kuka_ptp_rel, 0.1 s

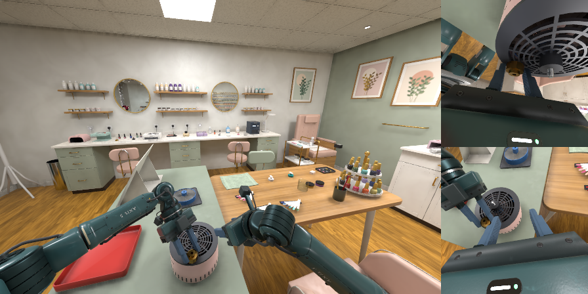R joints 44 27 -46 120 -145 78 27, 499 -27 181, 62 46 -64, 59 -81 0, 60. L joints 67 29 -67 73 -74 93 92, 474 86 105, -39 -48 -79, 77 -64 1, 36. Torso joints 380. Base. Head -1 16. Camera 123 -1 555, 96 -1 -28, -2 -100 0

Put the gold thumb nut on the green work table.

L: GRIP(0.2)
